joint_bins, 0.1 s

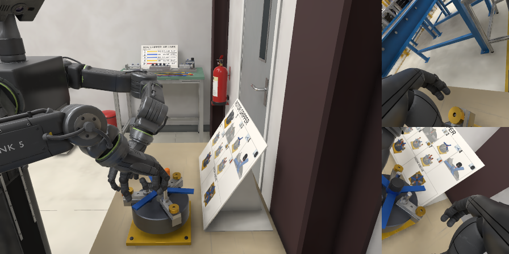R joints 115 87 -112 127 82 -56 18, 442 -302 210, 0 0 -100, 91 42 0, 51, tips 13 7 104, 20 71 105, 5 71 105, -8 34 55, -18 33 50. L joints 82 3 -90 86 112 -66 -56, 367 -154 141, 1 0 -100, 68 73 0, 50, tips 13 -8 104, 20 -70 105, 5 -70 105, -8 -35 52, -18 -34 47. Torso joints 729. Base. Camera 535 -759 542, 1 93 -38, 100 -2 -1

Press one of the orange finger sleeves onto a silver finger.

128 128 128 128 128 128 128 162 128 128 128 128 128 128 128 128 128 128 128 128 128 128 128 128 141 122 144 124 136 134 157 128 128 128 128 128 128 128 128 128 128 128 129 128 128 128 128 128 128 128
